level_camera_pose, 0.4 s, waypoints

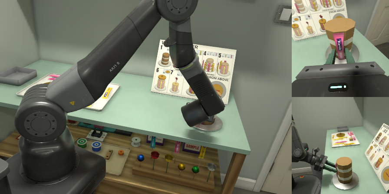R 287 477 830, 41 42 81, 90 0 -45, 30. Base. Camera 561, 4 46 89, 100 -9 0
R572619457541542581590500455030 B500500500

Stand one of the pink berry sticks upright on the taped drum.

R572618456540542582590500456018 B500501500
